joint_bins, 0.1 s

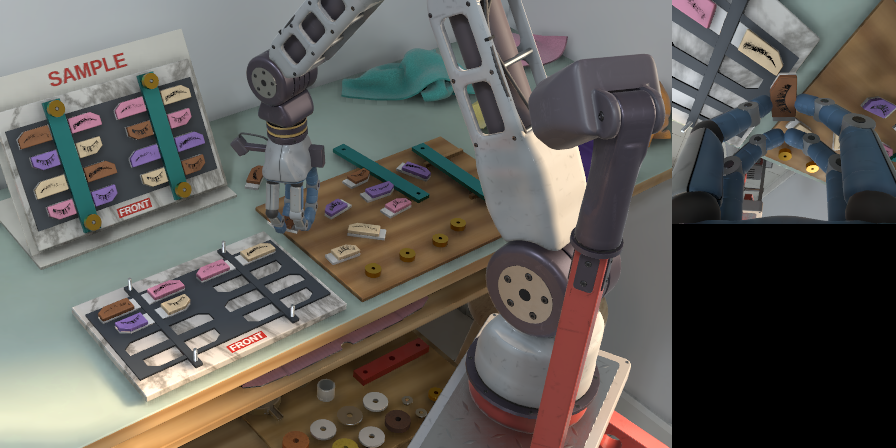R joints 15 25 119 -4 42 67, 719 -129 82, -10 -2 -99, 20 -98 0, 19, tips 18 -18 146, 18 18 146, -18 7 143, -18 -7 143. Torso joints 383. Base. Camera 94 1056 1051, 34 -73 -59, -89 -46 5

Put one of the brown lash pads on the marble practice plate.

118 129 129 126 124 103 9 128 128 128 128 128 128 128 128 128 128 128 128 128 128 128 128
